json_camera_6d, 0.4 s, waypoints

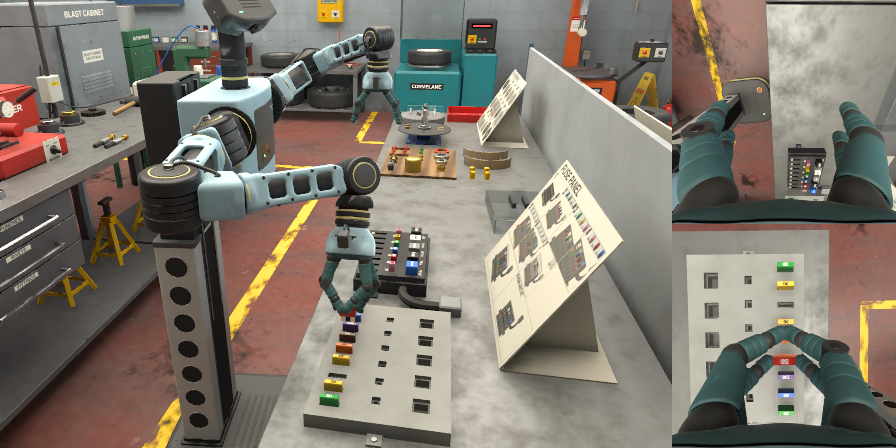R 18 138 911, -7 100 -2, -98 -7 18, 0, tips 19 -4 129, 19 6 131, -19 19 130, -19 -19 130. L 119 -311 1559, 1 91 41, 98 7 -18, 112, tips 19 66 131, 19 -66 131, -19 -66 131, -19 66 131. Base. Camera 1473, -1 -92 -40
{"right": {"position": [0.018, 0.138, 0.911], "rotation": [-0.175, -0.036, -0.984, -0.982, -0.066, 0.177], "gripper": 0.000, "thumb": [0.019, -0.004, 0.129], "index": [0.019, 0.006, 0.131], "middle": [-0.019, 0.019, 0.130], "ring": [-0.019, -0.019, 0.130]}, "left": {"position": [0.119, -0.311, 1.559], "rotation": [0.192, -0.400, 0.896, 0.981, 0.073, -0.178], "gripper": 0.112, "thumb": [0.019, 0.066, 0.131], "index": [0.019, -0.066, 0.131], "middle": [-0.019, -0.066, 0.131], "ring": [-0.019, 0.066, 0.131]}, "base": [0.000, 0.000, 0.000]}

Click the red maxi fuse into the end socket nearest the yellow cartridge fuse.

{"right": {"position": [0.042, 0.094, 1.011], "rotation": [-0.174, -0.030, -0.984, -0.982, -0.072, 0.176], "gripper": 0.000, "thumb": [0.019, 0.022, 0.112], "index": [0.019, -0.032, 0.099], "middle": [-0.019, -0.021, 0.105], "ring": [-0.019, 0.021, 0.105]}, "left": {"position": [0.119, -0.311, 1.559], "rotation": [0.192, -0.399, 0.896, 0.981, 0.073, -0.178], "gripper": 0.112, "thumb": [0.019, 0.066, 0.131], "index": [0.019, -0.066, 0.131], "middle": [-0.019, -0.066, 0.131], "ring": [-0.019, 0.066, 0.131]}, "base": [0.000, 0.000, 0.000]}
